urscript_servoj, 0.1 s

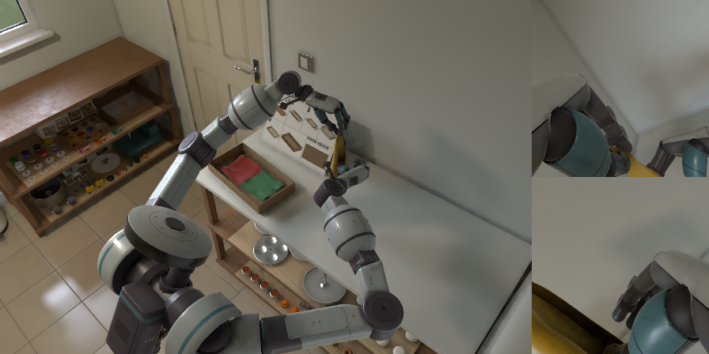R joints 124 41 -82 105 27 -61 146, 930 -45 1105, 63 67 -39, 73 -68 0, 30, tips 22 33 153, 30 83 155, 6 84 155. L joints 132 26 -59 65 112 -67 -29, 898 0 1270, 15 -41 -90, -31 84 -44, 0, tips 20 -51 152, 30 -68 155, 6 -63 153. Torso joints 307. Base. Camera -128 -746 2293, 47 53 -71, 71 -70 -6
servoj([2.1646, 0.7189, -1.4263, 1.8381, 0.4701, -1.0692, 2.5462]) # right
rq_move(191) # right
set_thumb([0.022, 0.033, 0.153]) # right
set_index([0.030, 0.083, 0.155]) # right
set_middle([0.006, 0.084, 0.155]) # right
servoj([2.2966, 0.4601, -1.0367, 1.1351, 1.9506, -1.1740, -0.5106]) # left
rq_move(255) # left
set_thumb([0.020, -0.051, 0.152]) # left
set_index([0.030, -0.068, 0.155]) # left
set_middle([0.006, -0.063, 0.153]) # left
set_torso([0.307])
set_base([0.000, 0.000, 0.0000])

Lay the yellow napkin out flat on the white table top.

servoj([2.1441, 0.7257, -1.4294, 1.8418, 0.4479, -1.0590, 2.5562]) # right
set_index([0.030, 0.084, 0.155]) # right
set_thumb([0.022, -0.059, 0.149]) # left
set_index([0.029, -0.061, 0.152]) # left
set_middle([0.006, -0.064, 0.153]) # left
set_base([0.000, 0.000, -0.0003])
